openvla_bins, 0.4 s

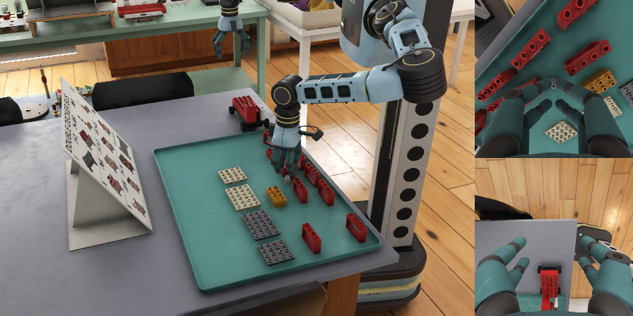R -22 -387 1759, 3 85 52, 95 -18 24, 80, tips 19 -48 131, 19 48 131, -19 48 131, -19 -48 131. L 130 26 1281, 3 85 52, -39 49 -78, 5, tips 18 11 131, 19 -11 131, -19 -10 131, -19 10 131. Base. Camera 1510, -3 -85 -52

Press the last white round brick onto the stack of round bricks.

128 128 128 128 128 128 183 128 128 128 128 128 128 128 128 128 128 128 128 121 124 132 129 152 143 15 128 128 128 128 128 128 128 128 128 128 128 128 128 128 128
